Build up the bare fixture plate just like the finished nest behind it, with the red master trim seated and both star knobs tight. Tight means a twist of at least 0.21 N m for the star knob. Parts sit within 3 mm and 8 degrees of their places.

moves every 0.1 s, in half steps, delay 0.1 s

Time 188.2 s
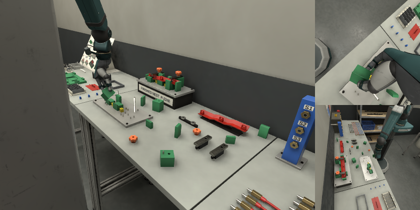C524 R445577460542581459445559559017t516525624i516569625m506545563e428452410

R498500501498498501500
R495500499494486501500
R488500495489472502500
R485500497486466504500
R484500496486466504500
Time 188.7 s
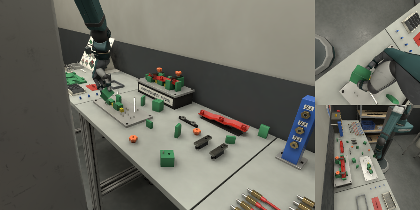C524 R443577460547579460436562546017t516525624i516569625m506545563e427453411

R487500494487466505500
R489502493485464506500
R487502494485464506500
R486502496486466508500
R488500495486466508500
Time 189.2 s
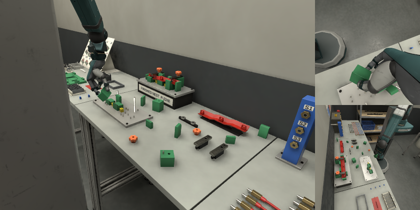C524 R440577459555577467423562516017t516525624i516569625m506545563e425457413

R488500495486466508500
R487498494487466510500
R486498492487468510500
R486500492485468511500
R487502494486466512500
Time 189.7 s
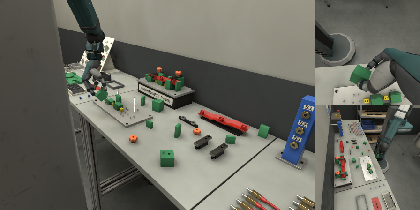C524 R437577457557578474418555484017t516525624i516569625m506545563e423460415

R487502494486466512500
R487498494486468512500
R487498494485468513500
R487498494486468515500
R488498495486468515500
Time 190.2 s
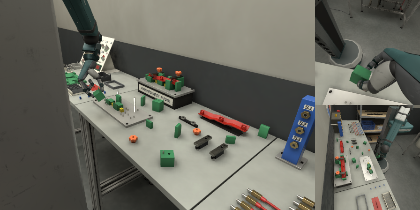C524 R434577456553583482422539452017t516525624i516569625m506545563e420464417

R488498495487470517500
R488498495487470517500
R488498495487470517500
R488500495485470518500
R487502494486470520500
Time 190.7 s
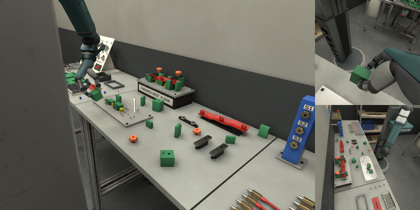C524 R431577455544588484434520428017t516525624i516569625m506545563e419468419

R488500495486472520500
R488500495486472520500t501518495
R489498497486476520500
R492498498489480518500
R494500497492484514500
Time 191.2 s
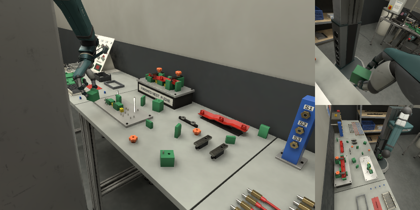C524 R428577454533593483448503415017t516525624i516569625m506545563e418473420

R495500499495490507500
R497500499498496504500
hold
hold
R500500500500500500500
B501500499
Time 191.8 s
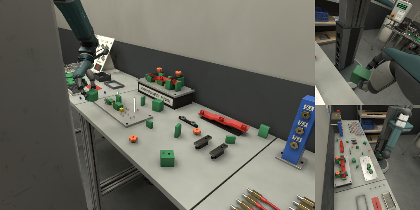C524 R427578453530594482452499412017t516525624i516569625m506545563e417474420

B504500491
B511500477
B519499459
R501500502 B526499445
B530498435
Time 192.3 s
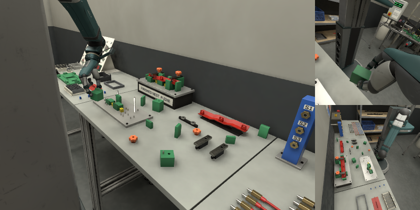C524 R436578458528594479443499418017t516525624i516569625m506545563e423474426

R503500501 B533498429
B534498426
B532498431
B529498438
B523499451
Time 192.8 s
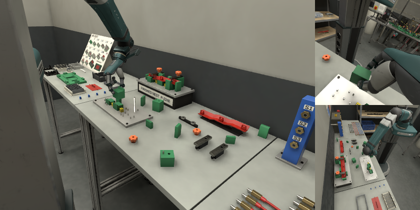C524 R459578464522594473425499434017t516525624i516569625m506545563e439474436

B516499467
R497498499 B508500483
hold
R497498499
hold
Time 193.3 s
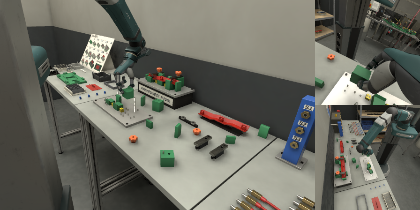C524 R465578464521594472421499439017t516525624i516569625m506545563e443474438

R498500501
hold
hold
hold
R497508506
R494518513497498499500
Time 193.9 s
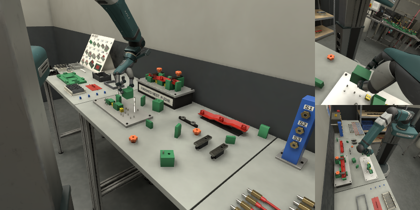C524 R465578465521594472421499439017t516525624i516569625m506545563e442475438

R488530519496498500500
R487538521496498500500
R489546518497498499500
R493550511498498501500
R496550505
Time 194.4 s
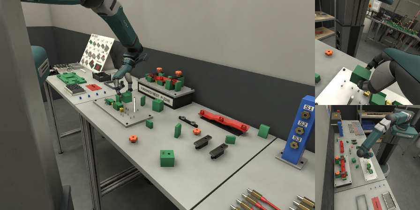C524 R462587469522592469422497437017t516525624i516569625m506545563e441489441

R497544499500500500500
R498530497
R501520497
R500514500
R500514500
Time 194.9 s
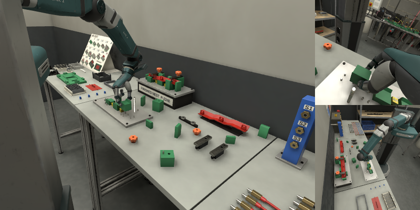C524 R462596469521592468422497437017t516525624i516569625m506545563e440496442

R500510500
R501508502
R501506502
R501506502
hold
